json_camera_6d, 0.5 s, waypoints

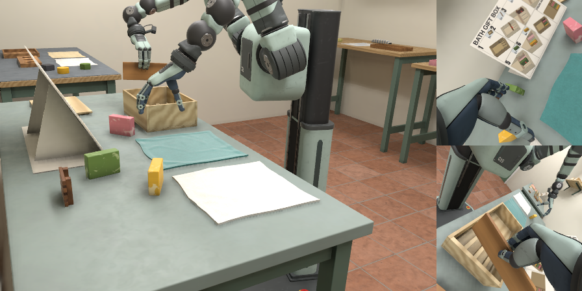R -269 -294 1536, -2 94 34, 47 31 -83, 0, tips 14 31 104, 16 45 105, 4 43 104, -10 40 101. L -140 -93 1029, -2 94 34, 98 -4 17, 81, tips 13 10 103, 18 -89 104, 3 -89 105, -11 -90 102. Base. Camera 423, 2 -94 -34
{"right": {"position": [-0.269, -0.294, 1.536], "rotation": [0.885, -0.144, 0.443, 0.465, 0.307, -0.830], "gripper": 0.000, "thumb": [0.014, 0.031, 0.104], "index": [0.016, 0.045, 0.105], "middle": [0.004, 0.043, 0.104], "ring": [-0.010, 0.040, 0.101]}, "left": {"position": [-0.140, -0.093, 1.029], "rotation": [-0.173, -0.337, 0.926, 0.985, -0.041, 0.170], "gripper": 0.081, "thumb": [0.013, 0.010, 0.103], "index": [0.018, -0.089, 0.104], "middle": [0.003, -0.089, 0.105], "ring": [-0.011, -0.090, 0.102]}, "base": [0.000, 0.000, 0.000]}

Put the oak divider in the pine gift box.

{"right": {"position": [-0.232, -0.260, 1.483], "rotation": [0.885, -0.143, 0.443, 0.465, 0.304, -0.831], "gripper": 0.000, "thumb": [0.016, 0.055, 0.092], "index": [0.016, 0.029, 0.098], "middle": [0.004, 0.039, 0.102], "ring": [-0.010, 0.039, 0.101]}, "left": {"position": [-0.140, -0.093, 1.028], "rotation": [-0.173, -0.338, 0.925, 0.985, -0.039, 0.170], "gripper": 0.081, "thumb": [0.013, 0.010, 0.103], "index": [0.018, -0.089, 0.104], "middle": [0.003, -0.089, 0.105], "ring": [-0.011, -0.090, 0.102]}, "base": [0.000, 0.000, 0.000]}
